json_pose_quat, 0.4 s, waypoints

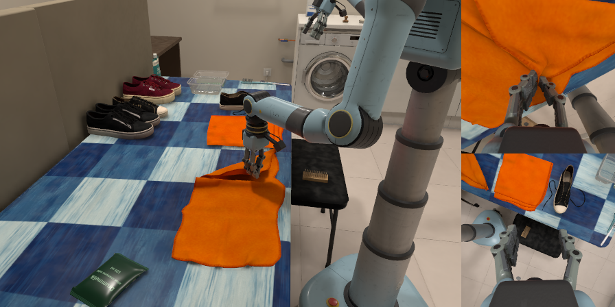R 620 -191 1118, 18 39 -90, 94 -35 3, 75. L 303 348 801, 0 0 -100, 6 -100 0, 2. Camera -406 968 1391, 70 -52 -49, -59 -81 1
{"right": {"position": [0.620, -0.191, 1.118], "rotation": [0.114, -0.798, -0.560, -0.190], "gripper": 0.075}, "left": {"position": [0.303, 0.348, 0.801], "rotation": [0.001, 1.000, 0.031, 0.000], "gripper": 0.002}}

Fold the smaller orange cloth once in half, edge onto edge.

{"left": {"position": [0.312, 0.368, 0.854], "rotation": [0.003, 0.999, -0.044, -0.001], "gripper": 0.001}}
